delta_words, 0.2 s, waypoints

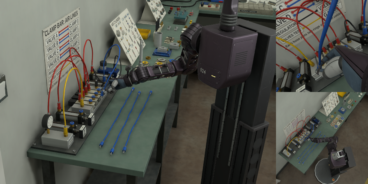R -138 802 1598, -64 42 -64, -64 15 75, 2, tips 13 29 104, 13 49 105, 6 37 54, -8 34 49, -17 32 45. Base. Camera 924, 1 45 89, 100 -3 0

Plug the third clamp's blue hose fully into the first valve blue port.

R left 27 up 2 away 18 tipaway 10 cw 4 tipright 7 close 2t501518493i503482492m500500501r500500500l500500501 B500500500
